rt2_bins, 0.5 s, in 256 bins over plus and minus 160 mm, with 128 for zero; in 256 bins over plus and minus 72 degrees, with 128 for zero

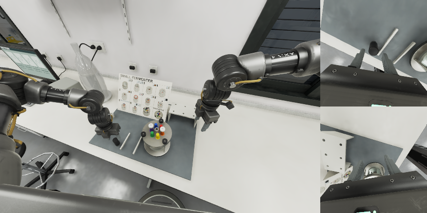R 461 -161 240, 0 0 -100, -96 -29 0, 60. L 408 314 96, 0 0 -100, 11 -99 0, 50. Base. Camera 130 8 683, 69 7 -72, 10 -99 0

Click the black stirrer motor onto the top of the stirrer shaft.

0 128 128 128 128 128 128 115 128 128 106 128 128 128 138 128 128 128
